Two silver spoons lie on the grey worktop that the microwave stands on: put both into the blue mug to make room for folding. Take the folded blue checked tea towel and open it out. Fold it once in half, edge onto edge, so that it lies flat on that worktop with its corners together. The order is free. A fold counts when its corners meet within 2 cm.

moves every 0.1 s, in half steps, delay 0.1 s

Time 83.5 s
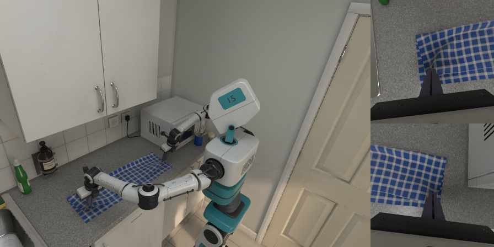C528 R480740560476595520565500576002e551651591 L391740453476595519564500577002e475670409

hold
hold
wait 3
R510506497499500498500e506510505 L508506491e506514492
R518514492497500497500e506512506 L515514482499500498500
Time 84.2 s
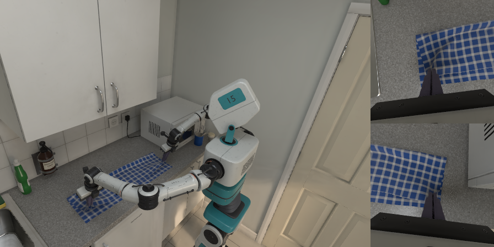C528 R480740560476595520565500576002e551652592 L391740453476595519564500577002e475671409

R527522487497498497500 L523522474497500497500
R531526484497498497500 L526524469496500495500
R529530486496498495500 L524530471496498495500
R520528491 L517530480
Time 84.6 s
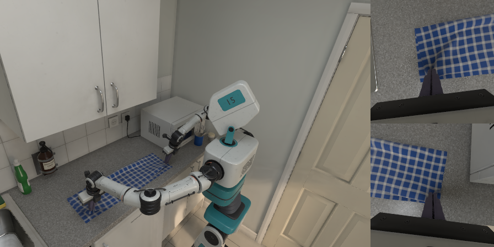C528 R486745557479596517564500577002e552654593 L396745447479596517564500577002e478673404

R509528495 L510526491499500498500
R503526497499500498500 L506524498
R502520499 L501520502
R500514500500500500508 L501516502500500500510
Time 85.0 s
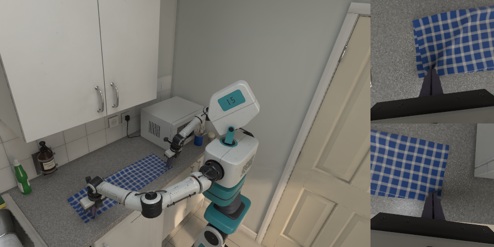C528 R488751556480597516563500577002e551657593 L398751446480597517563500577002e479674404

R500508500 L500508500500500500509
hold
hold
R498502501
